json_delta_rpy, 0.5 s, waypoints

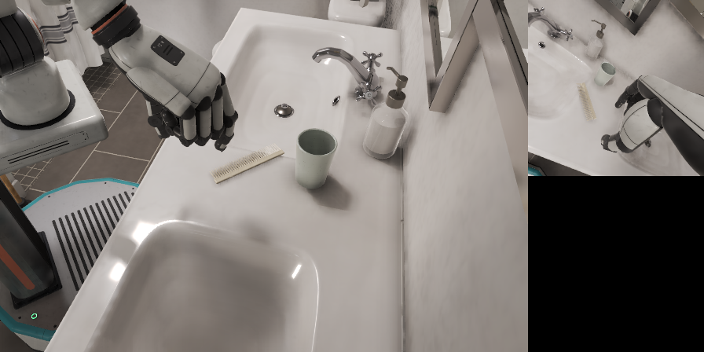R 268 -465 132, -1 2 -100, 69 -73 -2, 51, tips 22 16 177, 21 114 177, 9 62 105, -14 57 94, -31 55 85. Camera 89 -934 588, 38 55 -75, 84 -53 4

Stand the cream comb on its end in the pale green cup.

{"arm": {"position": {"x": 33.1, "y": 3.7, "z": -38.9}, "rotation": {"roll": -1.0, "pitch": -0.2, "yaw": -20.7}, "grip": 0.24, "thumb": {"thumb_x": 0.2, "thumb_y": 13.1, "thumb_z": -16.4}, "index": {"index_x": 1.4, "index_y": -11.0, "index_z": -18.5}, "middle": {"middle_x": 0.0, "middle_y": 0.0, "middle_z": -0.1}, "ring": {"ring_x": -0.5, "ring_y": 0.1, "ring_z": 0.7}, "little": {"little_x": 0.8, "little_y": -0.3, "little_z": 0.5}}}
